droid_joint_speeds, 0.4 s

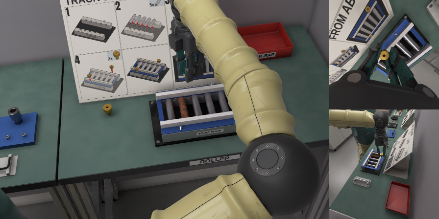R joints 116 21 80 92 114 89 -104, 730 57 971, 1 0 -100, -13 -99 0, 22. Torso joints 430. Camera 219 -543 1700, 38 55 -74, 77 -63 -7

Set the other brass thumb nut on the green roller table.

[0.08, -0.05, 0.00, 0.23, 0.10, -0.09, 0.60, 1.00, 0.000]
